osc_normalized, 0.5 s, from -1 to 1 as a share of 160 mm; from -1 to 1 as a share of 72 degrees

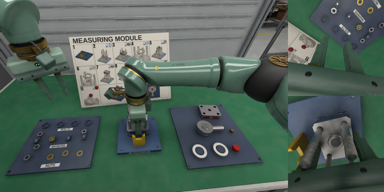R 478 22 39, 0 0 -100, 100 9 0, 60. L 481 255 182, 0 0 -100, -57 82 0, 30. Base. Camera 182 0 437, 75 0 -67, 0 -100 0

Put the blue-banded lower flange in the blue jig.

[0.005, 0.000, -0.018, -0.002, 0.000, -0.007, -0.36, 0.000, 0.000, 0.000, 0.000, 0.000, 0.000, 0.46, 0.000, 0.000, 0.000]
